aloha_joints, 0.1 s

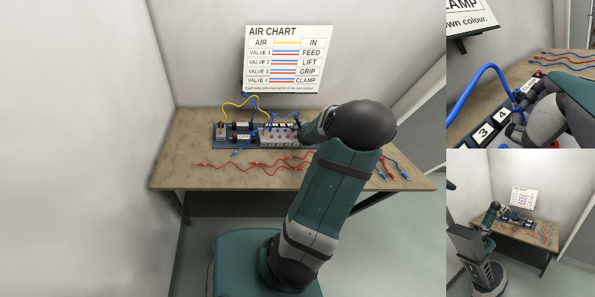R joints 24 27 114 -21 65, 661 -232 926, 74 26 -62, 33 -94 0, 2, tips 21 35 106, 19 57 108, 7 45 63. Torso joints 524. Base. Head 0 49. Camera 19 173 1473, 66 0 -75, -1 -100 0
[0.426, 0.468, 1.988, -0.373, 1.130, 0.02, 0.021, 0.035, 0.106, 0.019, 0.057, 0.108, 0.007, 0.045, 0.063, 0.524, 0.000, 0.000, 0.000, -0.007, 0.849]

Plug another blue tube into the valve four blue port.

[0.428, 0.468, 1.991, -0.371, 1.130, 0.00, 0.021, 0.055, 0.093, 0.023, 0.037, 0.092, 0.007, 0.045, 0.063, 0.524, 0.000, 0.000, 0.000, -0.008, 0.849]
